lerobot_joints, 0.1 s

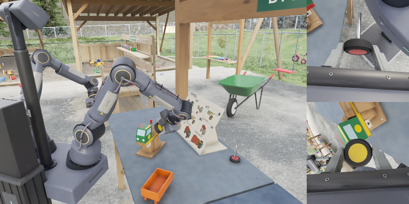R joints 87 15 25 97 26 81 -32, 297 -453 226, 39 65 -65, -48 -46 -75, 54. L joints -31 36 -7 99 24 69 60, 340 -51 225, -44 -43 -79, -69 72 0, 55. Torso joints 515. Base. Camera -657 -802 715, 88 35 -32, 36 -93 -4
{"right_j1.pos": 86.9, "right_j2.pos": 15.2, "right_j3.pos": 25.0, "right_j4.pos": 96.9, "right_j5.pos": 25.8, "right_j6.pos": 81.0, "right_j7.pos": -32.2, "right_grip.pos": 50, "left_j1.pos": -31.3, "left_j2.pos": 36.2, "left_j3.pos": -7.1, "left_j4.pos": 98.7, "left_j5.pos": 23.9, "left_j6.pos": 68.7, "left_j7.pos": 59.9, "left_grip.pos": 50, "t1.pos": 515.5, "forward.pos": 0.0, "left.pos": 0.0, "turn_left.pos": 0.0}

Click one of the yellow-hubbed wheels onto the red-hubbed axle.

{"right_j1.pos": 85.0, "right_j2.pos": 22.2, "right_j3.pos": 25.5, "right_j4.pos": 96.4, "right_j5.pos": 24.5, "right_j6.pos": 78.3, "right_j7.pos": -24.2, "right_grip.pos": 40, "left_j1.pos": -31.4, "left_j2.pos": 40.1, "left_j3.pos": -6.5, "left_j4.pos": 100.0, "left_j5.pos": 30.5, "left_j6.pos": 59.6, "left_j7.pos": 63.2, "left_grip.pos": 41, "t1.pos": 516.2, "forward.pos": 0.0, "left.pos": -0.1, "turn_left.pos": 0.0}
